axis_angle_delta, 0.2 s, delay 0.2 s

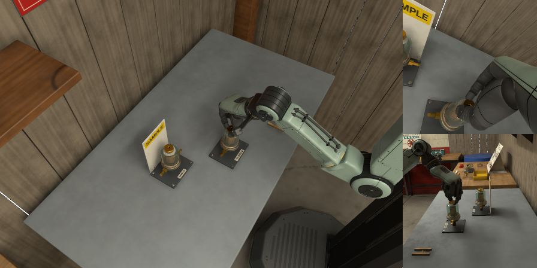R 487 -103 141, 0 0 -100, 76 -65 0, 6, tips 29 39 147, 21 74 149, 9 54 76, -13 51 68. Camera 414 503 974, 16 -55 -82, -96 -27 0

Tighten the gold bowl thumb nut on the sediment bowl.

position: -0.1 -0.1 0.0; gripper: 0.0; thumb: -0.6 2.3 -0.8; index: 0.4 -2.4 -1.0; middle: 0.0 -0.1 0.1; ring: 0.0 0.0 0.0
